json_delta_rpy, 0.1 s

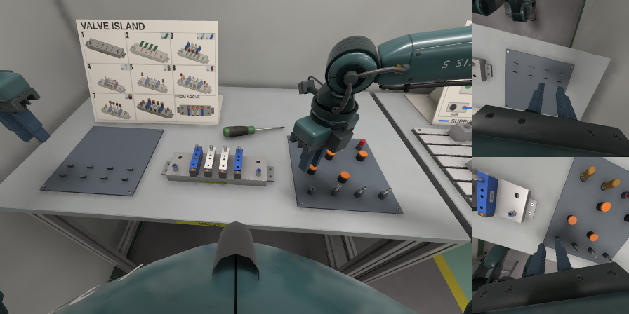R 389 -159 98, 0 0 -100, 49 -87 0, 19. L 415 410 155, 0 0 -100, 7 100 0, 24. Base. Head 0 48. Camera 108 0 429, 67 0 -74, 0 -100 0

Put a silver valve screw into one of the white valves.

{"right": {"position": {"x": -4.2, "y": -20.5, "z": -3.7}, "rotation": {"roll": 0.1, "pitch": 0.0, "yaw": 9.7}}}
